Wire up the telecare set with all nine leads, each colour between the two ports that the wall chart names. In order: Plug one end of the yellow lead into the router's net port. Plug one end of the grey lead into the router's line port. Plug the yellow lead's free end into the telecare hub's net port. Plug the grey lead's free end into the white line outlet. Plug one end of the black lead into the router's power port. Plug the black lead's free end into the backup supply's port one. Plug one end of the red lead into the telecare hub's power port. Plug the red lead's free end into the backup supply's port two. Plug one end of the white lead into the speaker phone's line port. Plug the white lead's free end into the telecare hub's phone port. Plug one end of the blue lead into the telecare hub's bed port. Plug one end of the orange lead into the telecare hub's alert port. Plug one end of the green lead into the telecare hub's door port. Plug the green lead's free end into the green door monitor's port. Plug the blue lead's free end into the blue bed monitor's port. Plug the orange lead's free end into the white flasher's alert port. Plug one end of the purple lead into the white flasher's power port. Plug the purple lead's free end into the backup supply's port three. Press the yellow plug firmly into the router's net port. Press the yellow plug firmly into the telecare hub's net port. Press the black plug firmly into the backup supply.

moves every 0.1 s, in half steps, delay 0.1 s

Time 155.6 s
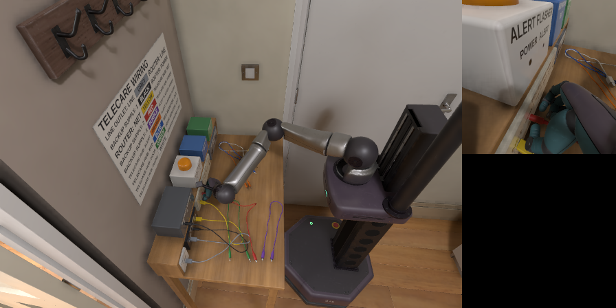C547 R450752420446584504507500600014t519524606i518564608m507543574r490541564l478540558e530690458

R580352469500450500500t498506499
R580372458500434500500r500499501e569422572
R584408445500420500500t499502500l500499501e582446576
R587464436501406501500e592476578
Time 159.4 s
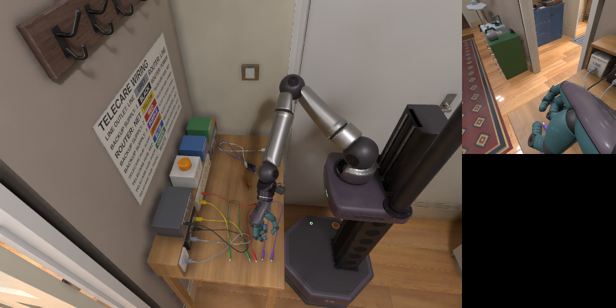C547 R517730353542575449417508444008t517530607i518564608m507543574r490540566l479539560e546647468

R487500471497500511500e476464450
R480504478502502513500e479464449
R477508483506504514500e482464449
R473512488509506514500
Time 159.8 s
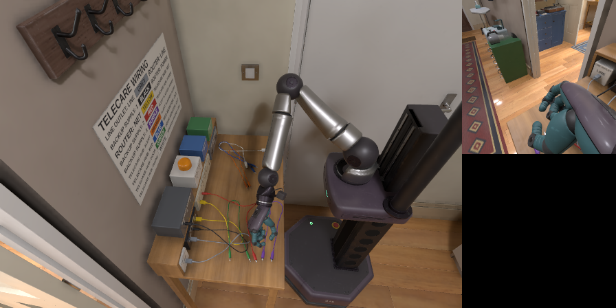C547 R514731348537577449417502444008t517530607i518564608m507543574r490540566l479539560e542640459

R472514495513508515500
R470516499514508517500e488468452
R472516503517508517500e491470455
R472518509517508514500e492474459
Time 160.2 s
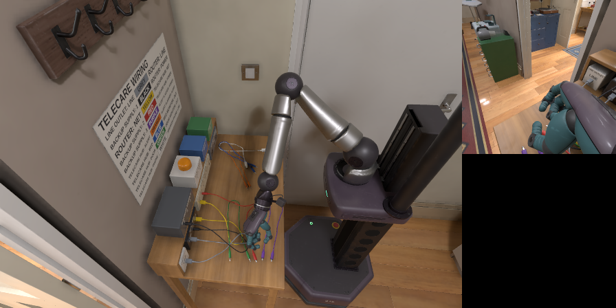C547 R509733347528584453415499447008t517530607i518564608m507543574r490540566l479539560e540634451

R476516513520508511500e495474462
R479516516519508510500
R483512514519506510500e498480468
R486512514517504508500e499482472
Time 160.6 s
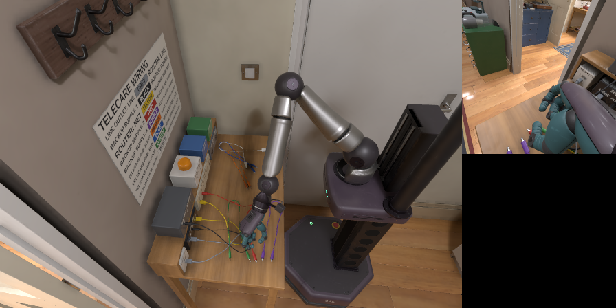C547 R504737349521590461413499451008t517530607i518564608m507543574r490540566l479539560e538630444

R490508513514504505500e500484475
R495506511510502504500e500488480
R496504510509502503500e498492487
R497502506e500496492
